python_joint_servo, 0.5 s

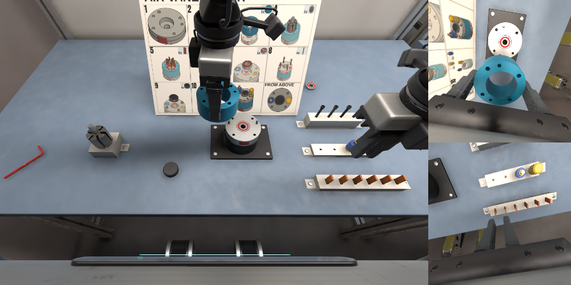R joints 101 80 -99 139 -87 90 59, 286 -276 136, 0 -1 -100, 0 -100 1, 17. L joints 101 14 -96 97 -79 85 -14, 399 -6 160, 0 0 -100, -100 10 0, 85. Torso joints 379. Base. Head 0 57. Camera 110 0 438, 54 0 -84, 0 -100 0
right.servo_j([1.771, 1.391, -1.727, 2.426, -1.519, 1.579, 1.030])
right.gripper.move(0.017)
left.servo_j([1.771, 0.244, -1.682, 1.688, -1.381, 1.490, -0.243])
left.gripper.move(0.085)
torso.move(0.379)
base.move(0.000, 0.000, 0.000)
head.move(0.000, 1.000)

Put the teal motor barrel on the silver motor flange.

right.servo_j([1.771, 1.393, -1.727, 2.427, -1.519, 1.578, 1.030])
left.servo_j([1.708, 0.036, -1.717, 1.526, -1.423, 1.435, -0.088])
left.gripper.move(0.075)
head.move(0.000, 0.998)
